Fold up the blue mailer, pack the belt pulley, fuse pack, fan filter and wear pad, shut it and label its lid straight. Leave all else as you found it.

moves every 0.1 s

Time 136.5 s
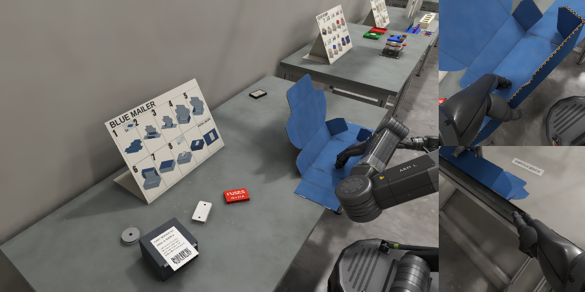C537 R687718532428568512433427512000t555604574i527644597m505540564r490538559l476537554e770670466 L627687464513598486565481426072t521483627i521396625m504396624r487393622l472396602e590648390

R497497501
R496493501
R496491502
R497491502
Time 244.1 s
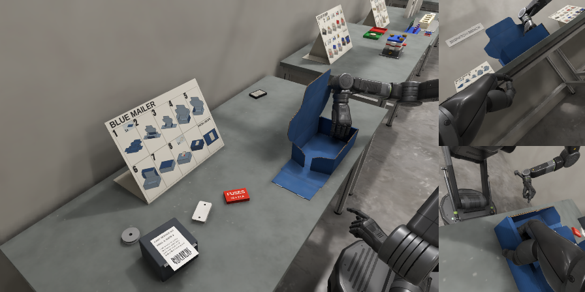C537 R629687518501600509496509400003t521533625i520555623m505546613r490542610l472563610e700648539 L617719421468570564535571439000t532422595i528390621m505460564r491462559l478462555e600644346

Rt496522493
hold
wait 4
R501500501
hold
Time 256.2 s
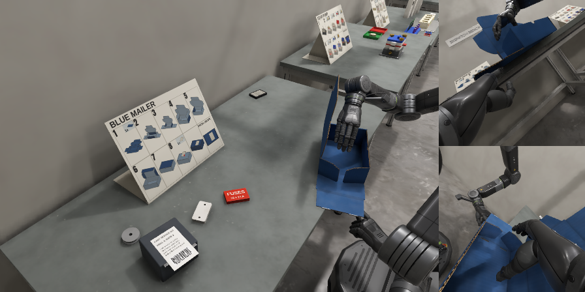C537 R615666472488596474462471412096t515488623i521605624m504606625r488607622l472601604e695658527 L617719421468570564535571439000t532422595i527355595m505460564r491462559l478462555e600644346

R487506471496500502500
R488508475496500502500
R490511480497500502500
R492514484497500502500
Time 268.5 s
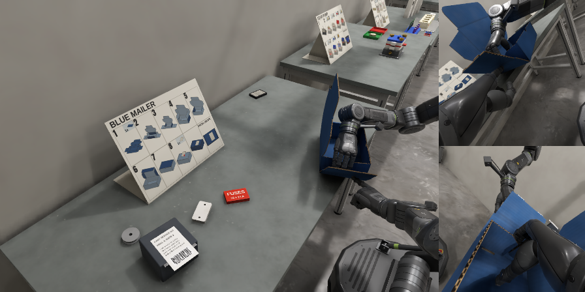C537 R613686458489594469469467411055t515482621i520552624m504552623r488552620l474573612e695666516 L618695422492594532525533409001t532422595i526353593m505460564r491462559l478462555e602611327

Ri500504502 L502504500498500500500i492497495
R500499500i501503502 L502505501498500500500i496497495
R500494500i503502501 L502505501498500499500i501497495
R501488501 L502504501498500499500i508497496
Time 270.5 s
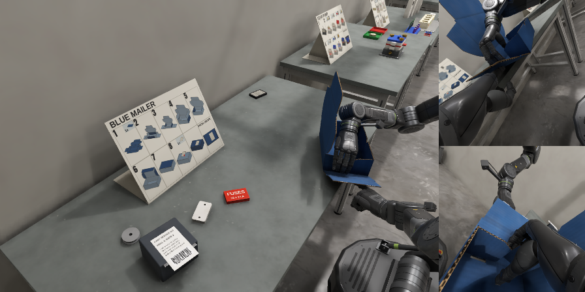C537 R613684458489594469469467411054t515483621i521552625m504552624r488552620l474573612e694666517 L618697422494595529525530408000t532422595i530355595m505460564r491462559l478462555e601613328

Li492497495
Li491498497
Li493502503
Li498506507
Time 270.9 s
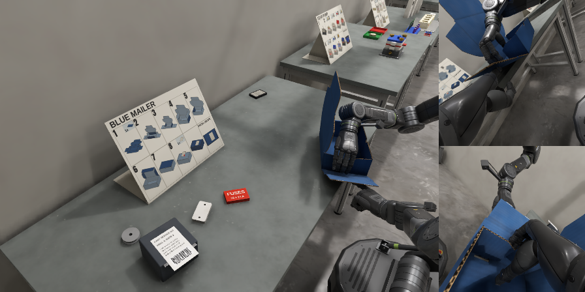C537 R613684458489594469469467411054t515483621i521552625m504552624r488552620l474573612e694666517 L618697422494595529525530408000t532422595i520354594m505460564r491462559l478462555e601613328

Li505508509
Li508508509
Li508505506
Li509501501
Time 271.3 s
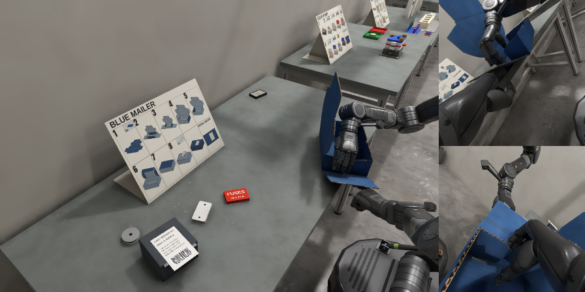C537 R613684458489594469469467411054t515483621i521552625m504552624r488552620l474573612e694666517 L618697422494595529525530408000t532422595i528363604m505460564r491462559l478462555e601613328

Li504495495
Li498494493
Li492494494
R500497500 Li492496495
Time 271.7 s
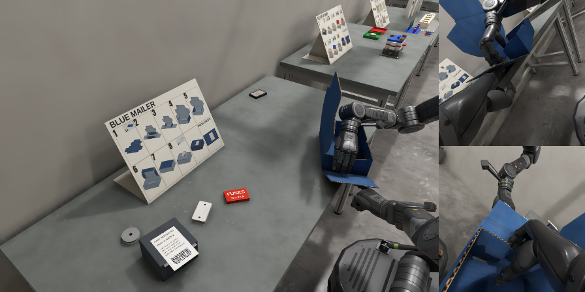C537 R613684458489594469469467411054t515483621i521552625m504552624r488552620l474573612e694666517 L618697422494595529525530408000t532422595i526356597m505460564r491462559l478462555e601613328

R500491500 Li492497495
R500482500 Li495497495
R501474500 Li500497496
R502469502 Li507497496
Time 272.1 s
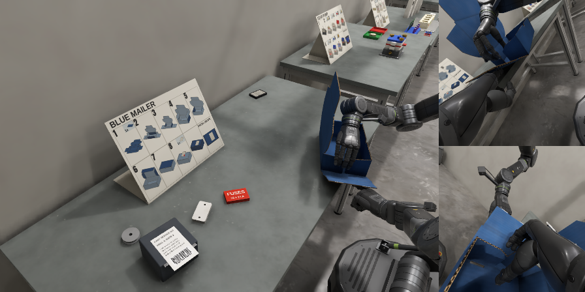C537 R613676458488594469469467411054t515483621i521552625m504552624r488552620l474573612e693664518 L618697422494595529525530408000t532422595i521356596m505460564r491462559l478462555e601613328

R503469505500499500500 Li509497496
R505475511502499499500 Li509497496
R508485518504500498500 L500499501i509498496
R510494525505501498500 Li506497496
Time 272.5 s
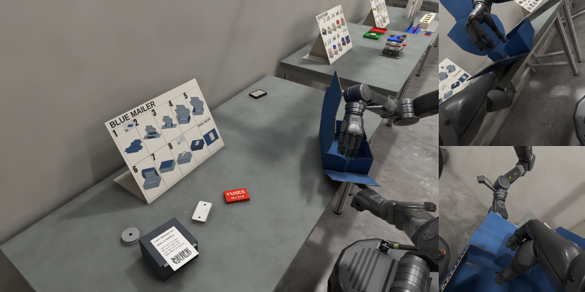C537 R616668463490596472469471410054t515483621i521552625m504552624r488552620l474573612e691660522 L618697422494595529525530408000t532422595i533354593m505460564r491462559l478462555e601613328

R511498531505501498500 Li500497495
R511499533505501498500 Li492498497
R511501533504501498500 Li491497496
R509504532504500499500 Li491496495
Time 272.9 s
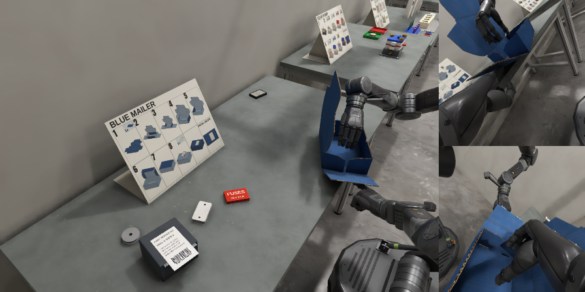C537 R620668475492597478467477409054t515483621i521552625m504552624r488552620l474573612e696657528 L618697422494595529525530408001t532422595i526353592m505460564r491462559l478462555e601613328

R508506532504500499500 Li492497495
R507508532503500499500 Li496497495
R507511531503501498500 Li501501501
R507513530503501498500 Li508505507
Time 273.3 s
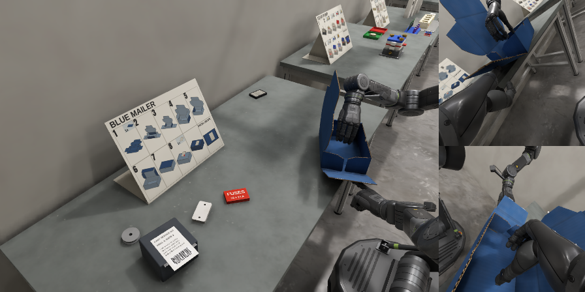C537 R623672488494598483466482408054t515483621i521552625m504552624r488552620l474573612e701656533 L618697422494595529525530408002t532422595i522351589m505460564r491462559l478462555e601613328

R507514528504501499500 Li508508511
R506516527504500499500 Li508509510
R505519524504500499500 Li507509509
R504519519503500499500 Li504505504
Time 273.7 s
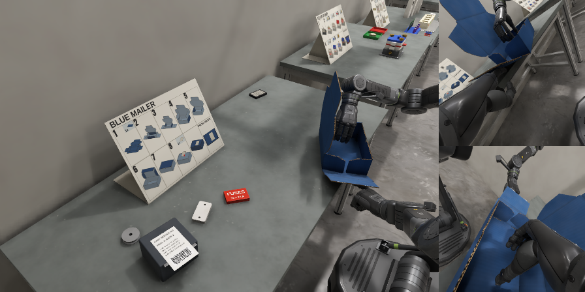C537 R625679498495599488465487407054t515483621i521552625m504552624r488552620l474573612e705655535 L618697422494595529525530408000t532422595i532362602m505460564r491462559l478462555e601613328

R503518514503500499500 Li498499499
R502513510 Li495495495
Li492492491
R500501502 Li492492490
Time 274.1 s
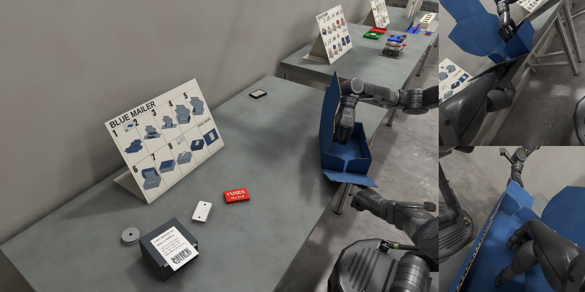C537 R626684502496599490465489407054t515483621i521552625m504552624r488552620l474573612e707655535 L618697422494595529525530408000t532422595i526357597m505460564r491462559l478462555e601613328

Li492493491
Li495497497
Li500502504
Li507505507
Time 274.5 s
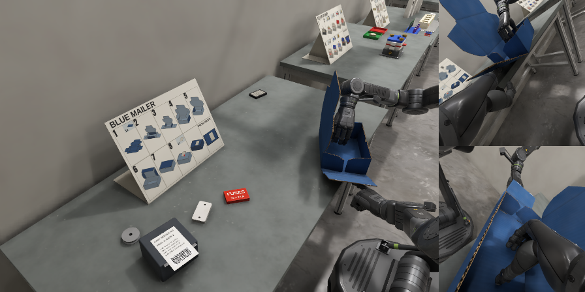C537 R626684502496599490465489407054t515483621i521552625m504552624r488552620l474573612e707655535 L618697422494595529525530408000t532422595i521354594m505460564r491462559l478462555e601613328

Li508508509
Li508504504
Li508502501
Li505498497
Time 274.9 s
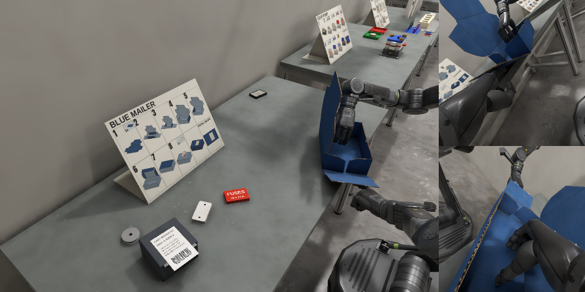C537 R626684502496599490465489407054t515483621i521552625m504552624r488552620l474573612e707655535 L618697422494595529525530408000t532422595i532360600m505460564r491462559l478462555e601613328

Li500496494
Rt500509503i500501501m500502502r499502502l500506499 Li493493492
R501503501t500515503i500499501m500498501r499499502l499513497 Li492494492
R501509501l499512497 Li491498499
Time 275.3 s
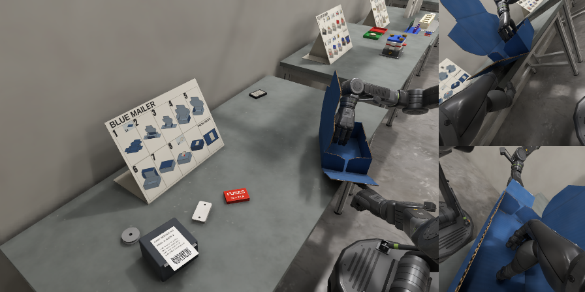C537 R626684502496599490465489407044t515493624i521552626m504552625r487553622l473579612e707655535 L618697422494595529525530408001t532422595i526353592m505460564r491462559l478462555e601613328

R502513501r500497500l499509497 Li492502503
R501514501t499506500l500506498 Li495503504
R501513502t499506500l500505498 Li501507508
R501514502t500506500 Li508507507
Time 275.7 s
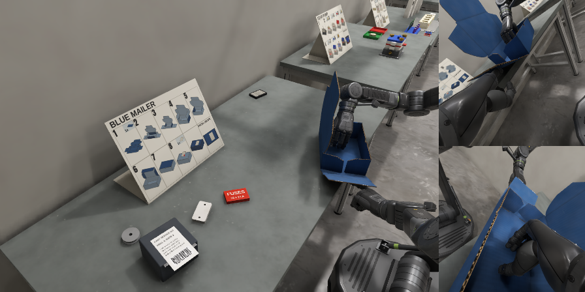C537 R626689502496599490465489407035t516500624i521551626m504550625r487551622l472582611e708657534 L618697422493595529525530408000t532422595i522358599m505460564r491462559l478462555e601613328

R502513502t500508500l500509498 Li508505505
R502512501499500499500t499509500 Li505499498
R502509500t499510500 Li502494494
R501507500t500510500 Li499494493
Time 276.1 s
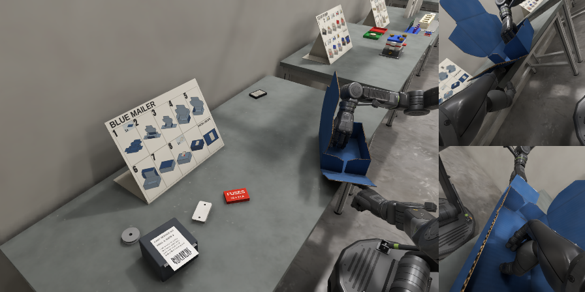C537 R626689503497600493465492407032t515503624i521551626m504550625r487551622l472588610e708656534 L619697422493595529525530408000t532422595i528359599m505460564r491462559l478462555e601613328

R501506499t500513500 Li498495494
Rt500513500 Li496495493
Rt500513500 Li496497497
Rt500513501 Li498500501
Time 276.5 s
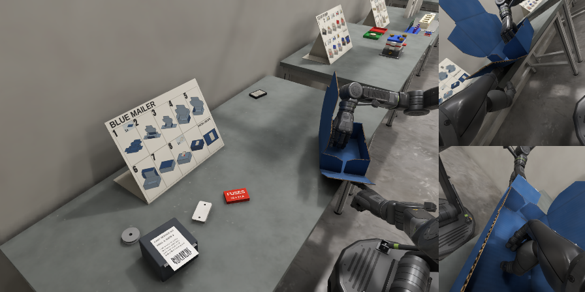C537 R626689503497600492465491407027t515508624i521551626m504550625r487551622l472589609e708657534 L618698422494596529525530408000t532422595i524355595m505460564r491462559l478462555e601613328

Rt500512501 Li501503504
Rt500512500 Li505503504
Rt500513500 Li508503503
R501506499t500514500 Li505500500
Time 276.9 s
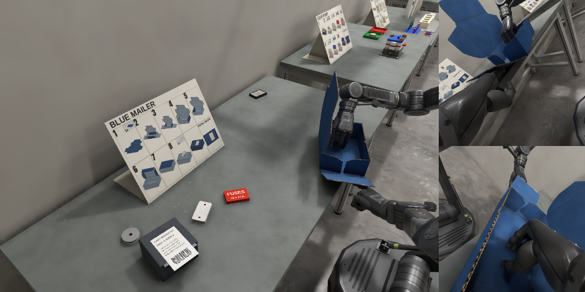C537 R626689503496600492465491407025t515511625i521551626m504550625r487551622l472589609e708656534 L619697422493595529525530408000t532422595i529359600m505460564r491462559l478462555e601613328

Li500499498
Rt500515499 Li496496496
Rt501515499 Li493496495
Rt501514499 Li493496494
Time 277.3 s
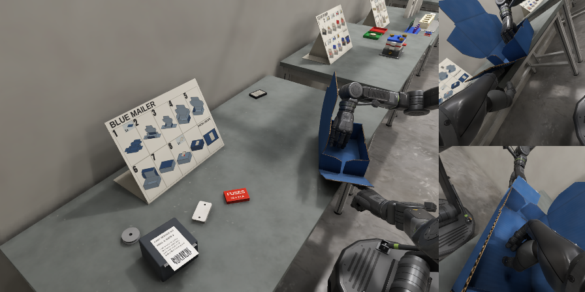C537 R626689503496600492465491407015t514520625i521551626m504550625r487551622l472589609e708657534 L618698422494595529525530408000t532422595i524357598m505460564r491462559l478462555e601613328

Li496497495
Rt501510500 Li501497496
Rt501509500 Li507497496
Rt501510500 Li509497496
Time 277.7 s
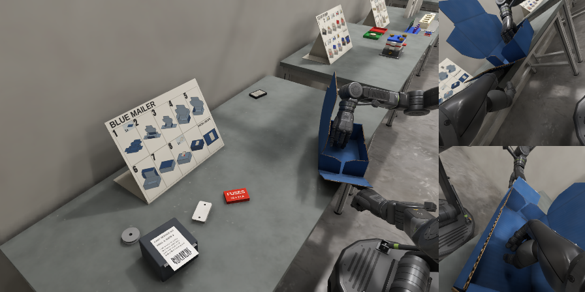C537 R626689503496600491465490407010t514525626i521551626m504550625r487551622l472589609e708657534 L618697422493595529525530408000t532422595i524358599m505460564r491462559l478462555e601613328

Rt501512499 Li509497496
Rt501513499 L499498503500501500500i509497496
Rt500512499 L497498505499502500500i507497496
Rt500511499 L496497506i503497496
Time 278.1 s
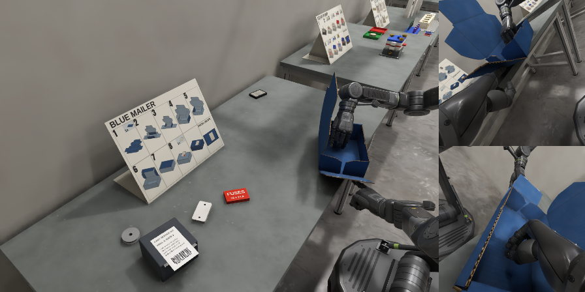C537 R626689503496600491465490407001t515534626i521551626m504550625r487551622l472589609e708657534 L618697423494596528524529407000t532422595i533356597m505460564r491462559l478462555e601613328

Rt500509499 L496497506498502500500i496496495
Rt501512497i500496499m500499500 L497496506498502500500i492496495
R500506499t503519492i500491496m500496498l501501500 L497496506498502500500i492496495
R501506499t504526488i499486494m500494497 L497496505499502500500i491497495
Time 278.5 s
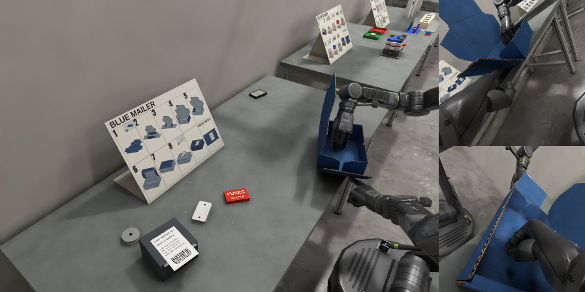C537 R626690503496599490465490407000t514542624i521550625m504549625r487551622l472589609e708657534 L616696425495596526522527406000t532422595i525354594m505460564r491462559l478462555e600612329

Rl501500500 L497495504499502500500
R501505499t504525488i498486493m501493497 L498494504498503500500i498497495
R501505499t505524488i498485493 L499493504498503499500i505497496
R501506499 L498494504498503499500i509497496
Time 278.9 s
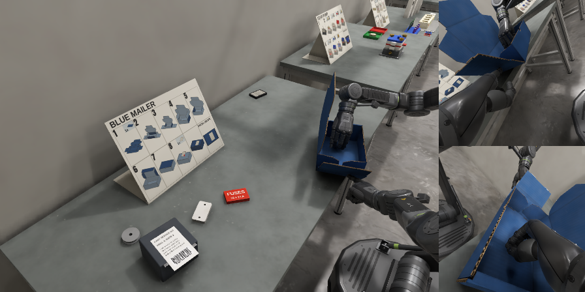C537 R626690502496599490465489407000t514545623i521550625m505549625r487551622l472589609e708657534 L616694426496597524519524405000t532422595i522354593m505460564r491462559l478462555e600611329

L498495504498503500500i509497496
L498494504498504500500i509498496
L499494504499505500500i509498496
L498494504499505500500i508498496
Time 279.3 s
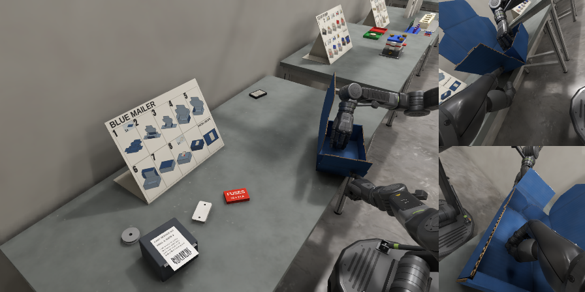C537 R626690502496599490465489407000t514545623i522550625m505549625r487551622l472589609e708657534 L615692427498597522513522403000t532422595i531354593m505460564r491462559l478462555e600610329

L497494503498505500500i505497496
L497493504498505500500i499497495
L497494504498505500500i494497496
L497494504498505500500i491500500
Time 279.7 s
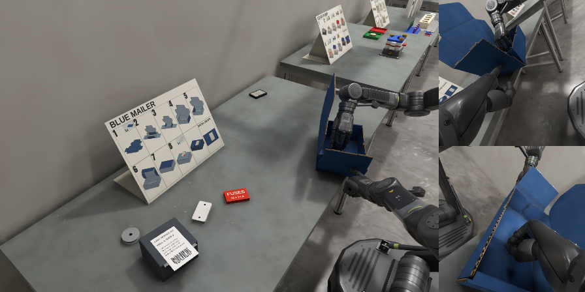C537 R626690502496599490465489407000t514545623i522550625m505549625r487551622l472589609e708657534 L614690428499598519507519402001t532422595i529352591m505460564r491462559l478462555e600609329

L496494504499504500500i491504505
L496494505499504500500i491505506
L497496505499505500500i495507508
L497496505499505500500i501505505
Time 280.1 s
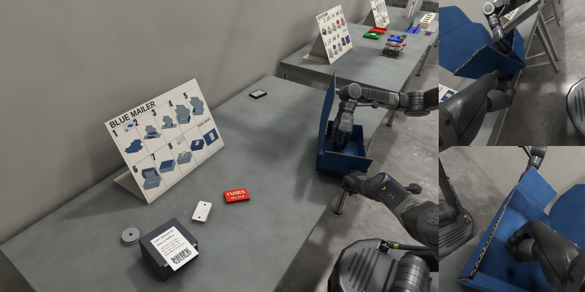C537 R626690502496599490465489407000t514545623i522550625m505549625r487551622l472589609e708657534 L613688429500598518501518402000t532422595i520359600m505460564r491462559l478462555e599608330

L497496505499505500500i509501502
L497496505499505500500i509495494
L497496505499505500500i509493492
L497495505499505500500i509497496
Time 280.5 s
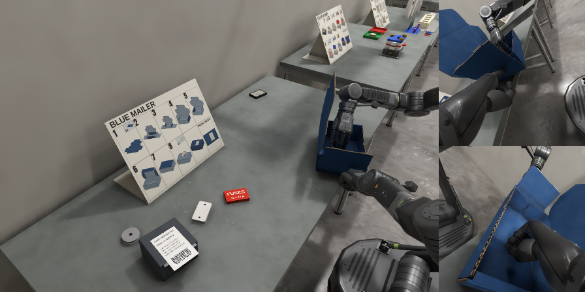C537 R626690502496599490465489407000t514545623i522550625m505549625r487551622l472589609e708657534 L611687431501599517494517402000t532422595i528361602m505460564r491462559l478462555e597607332

L498494505499505499500i507497496
L498494504499505500500i504497496
L497494503500504500500i497496496
L497494502500503500500i492496496
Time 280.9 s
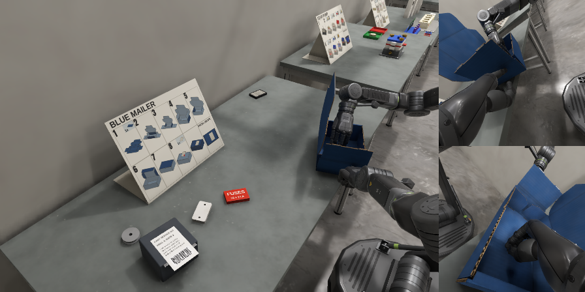C537 R626690502496599490465489407000t514545623i522550625m505549625r487551622l472589609e708657534 L610685432503599516488516402000t532422595i531361602m505460564r491462559l478462555e596606333

L497493501501503500500i492496496
L498493501501503500500i492496495e504501496
L498493501i493497495
L498494501500502499500i497497496
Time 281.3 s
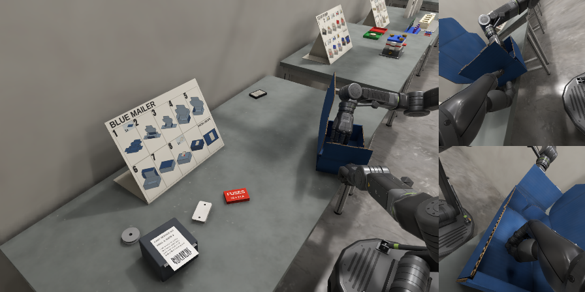C537 R626690502496599490465489407000t514545623i522550625m505549625r487551622l472589609e708657534 L609682432503599517485517403000t532422595i521359600m505460564r491462559l478462555e597606332

L498493501500502500500i502496496
L498493501501502500500i509497496
R501507499 L499493500501502500500i509497496
L499493500i509497496
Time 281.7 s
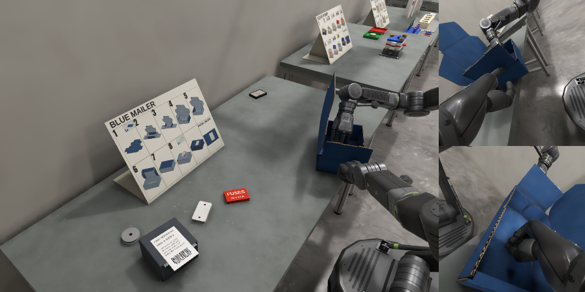C537 R626690502496599490465489407000t514545623i522550625m505549625r487551622l472589609e708657534 L608680432504598517482518403000t532422595i528358598m505460564r491462559l478462555e598605331

L499494500500502500500i508498496
L499494501i504497496
L498494500500502499500i499497495
L498493500i492497496
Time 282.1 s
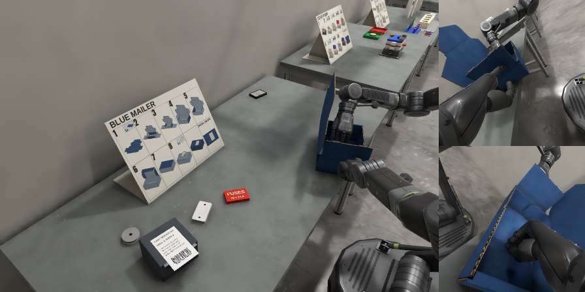C537 R626690502496599490465489407000t514545623i522550625m505549625r487551622l472589609e708657534 L608678432505598517480518404000t532422595i532356595m505460564r491462559l478462555e599605330

L498493500501501500500i491499498
L499493500501502500500i491500501
L499494500i492503504
L498494500i496503504
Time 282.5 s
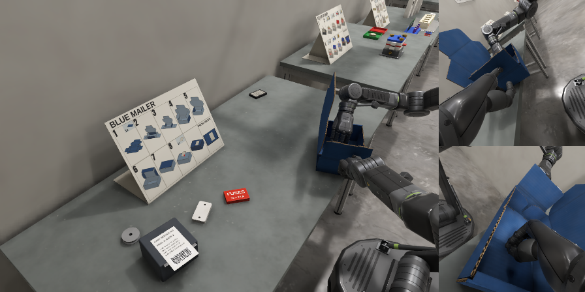C537 R626690502496599490465489407000t514545623i522550625m505549625r487551622l472589609e708657534 L607675432505598518478519404000t532422595i521357597m505460564r491462559l478462555e600605328

L499495500500501500500i502503504
Li508502503
Li509500501
Li509497497
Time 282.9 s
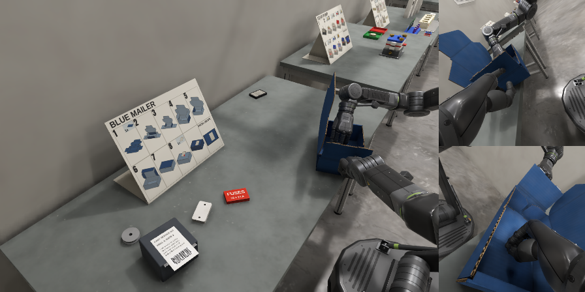C537 R626690502496599490465489407000t514545623i522550625m505549625r487551622l472589609e708657534 L607674431505598519477519405000t532422595i528360601m505460564r491462559l478462555e601605328

Li508496494
Li505497496
Li499497496
Li496497496
Lt500510511i494503504m500502507r500501502
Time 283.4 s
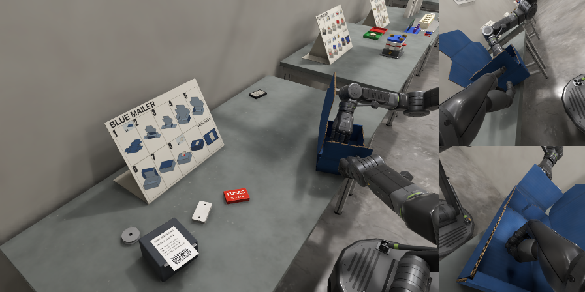C537 R626690502496599490465489407000t514545623i522550625m505549625r487551622l472589609e708657534 L607674431505598518477519405000t532422595i531358598m505460564r491462559l478462555e601605328

Lt496533526i493516515m500496531r500504518l501504508
Lt489568531i493527521m499473554r498487549l501500532
Lt487571520i494528519m499441552r497446561l497473552
Lt486561504m499444531r497429544l491435541
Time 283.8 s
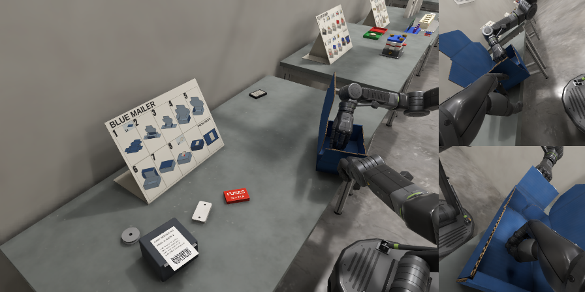C537 R626690502496599490465489407000t514545623i522550625m505549625r487551622l472589609e708657534 L607674431505598519477519405054t524479627i523382619m504438617r489452607l479463587e601605328

Li498513506m500463509r499442515l493435517
Lm500481499l498458495
Li500504501m500485498r500492498l501486494
Lm500487498r500497499l500494497
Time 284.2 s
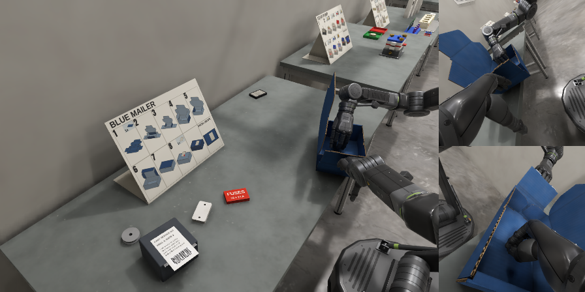C537 R626690502496599490465489407000t514545623i522550625m505549625r487551622l472589609e708657534 L607674431505598518477519405096t515512623i521395624m504396625r488395622l472400605e601605328

Lm500491499
Li500499500
Lt500499500i500502501m500501500r500501500l500501500
L499499502t500494502i500512502m500511501r500507500l501505503
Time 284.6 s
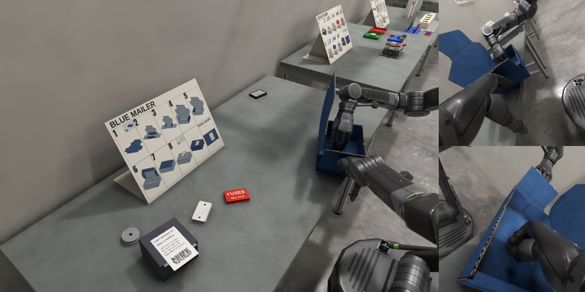C537 R626690502496599490465489407000t514545623i522550625m505549625r487551622l472589609e708657534 L607674431505598518477519405096t515512623i521394624m504388624r488393621l472395602e601605328

L499497503501500500500t500489501i500516501m500517501r500512500l501508504
L500495506502501499500t500485501i500513500r500512500
L501493508503501499500i500510500m500512500r500512500l500507503
L501492510504501499500t499490500i500505500m500512500r500512500l500506503
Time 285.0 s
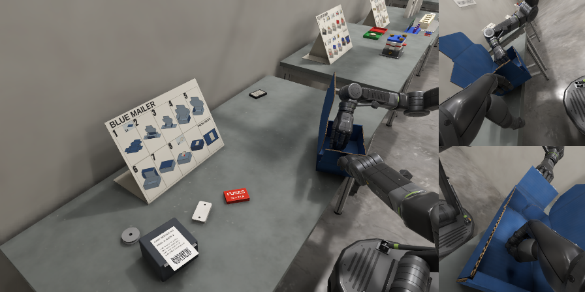C537 R626690502496599490465489407000t514545623i522550625m505549625r487551622l472589609e708657534 L607673433506598520476521405076t516499625i521411625m504404625r488406621l473403606e600605329

L501491510504501499500t499491500i500505500m500512500r500511500l500509503
L502492510504502499500t500496500i500504500m500505500r500505500l500510502
L501493510504502499500t500497500i500504500m500504500r500503500
L501494510504501499500t500498500m500502500
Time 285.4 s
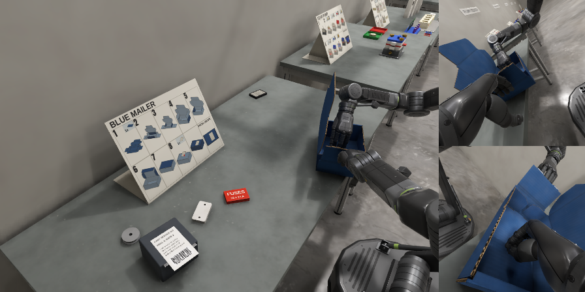C537 R626690502496599490465489407000t514545623i522550625m505549625r487551622l472589609e708657534 L608670437508596526475527407058t515490625i521417625m504416625r488417622l472416609e598604330

L501494511504501499500t500495500i500503500
L502493511504501499500t501483498i500509499m500505499
L502493511504501499500t500500499i500499500m500499500
L502494511504501498500t500503500i500498500m500499500
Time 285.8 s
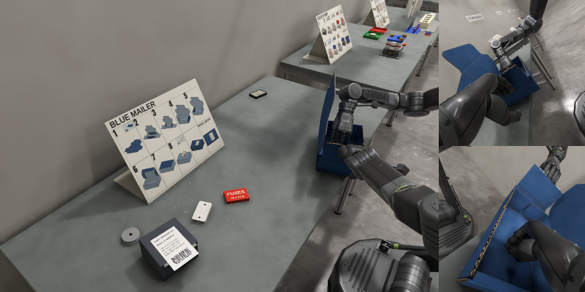C537 R626690502496599490465489407000t514545623i522550625m505549625r487551622l472589609e708657534 L609667441510594531474533409042t515479624i521424625m504421625r488418622l472416609e596604332

L501494512505501498500
L501495512505501499500m500498500
L502495512505501499500
L503496512505501499500
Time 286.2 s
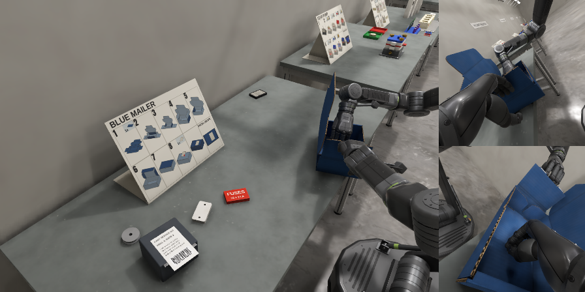C537 R626690502496599490465489407000t514545623i522550625m505549625r487551622l472589609e708657534 L609665445512592537473539412053t515487624i521419625m504419625r488418622l472416609e594605335

L503498512505500498500
L503499512504500498500
L504500513504500499500m499499500
L504500513503500499500
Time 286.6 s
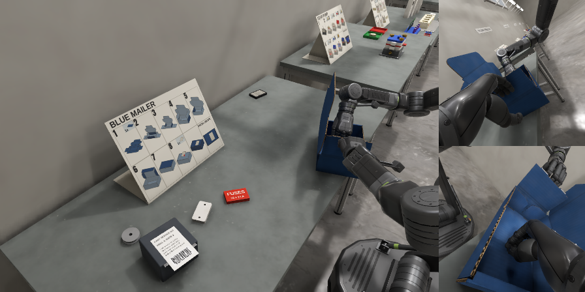C537 R626690502496599490465489407000t514545623i522550625m505549625r487551622l472589609e708657534 L611664451514589543474545415054t515487624i521419625m504419625r488418622l472416609e592606338

L504500513503500499500
L504500513503500499500
L504501513503500499500
L504502513503500499500
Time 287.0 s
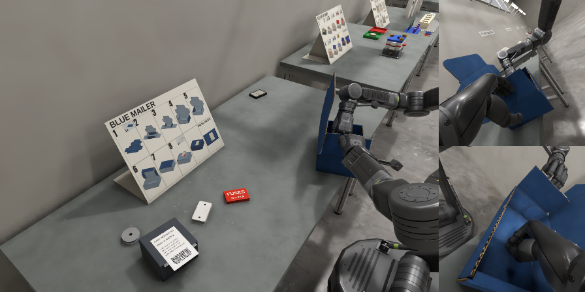C537 R626690502496599490465489407000t514545623i522550625m505549625r487551622l472589609e708657534 L613665456516587547475549417053t515488625i521420625m503419625r488418622l472416609e589608342

L504505513503500499500i500499500m501498500
L504507512
L503509511502500500500i500496501
L503510510m500498501
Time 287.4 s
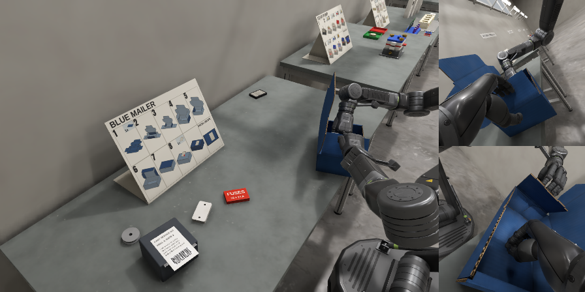C537 R626690502496599490465489407000t514545623i522550625m505549625r487551622l472589609e708657534 L614667460516585550475552419053t515488625i521422625m504418625r488418622l472416609e587613346

R501506499 L503511510i501495500
L502511509i501495500m500501500
L501512507499500500500
L501511506497500501500i500501500
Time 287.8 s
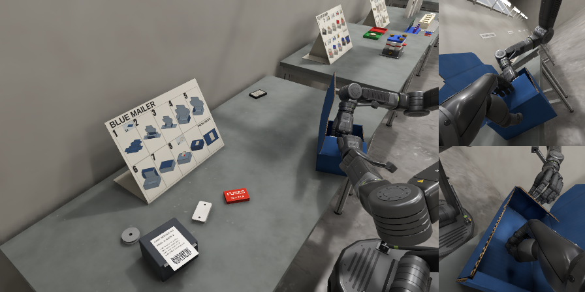C537 R626690502496599490465489407000t514545623i522550625m505549625r487551622l472589609e708657534 L615671464517585550475553419055t515488625i522416626m504418625r488418622l472416609e585616350

L501511504495500501500
L500510503495500502500
L499509502496500501500
L499505501497500501500
